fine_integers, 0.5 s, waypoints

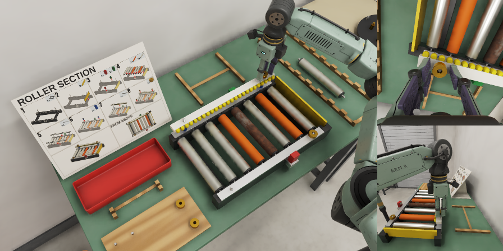R 731 -131 993, 0 0 -100, -26 96 0, 36. Base. Camera 236 486 1815, 46 -29 -84, -55 -84 -2
73098,-13127,99334,-4181,31130,7,3576,0,0,0

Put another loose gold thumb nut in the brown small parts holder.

73080,-13172,99301,7041,30603,-9,3577,-3,-8,-1
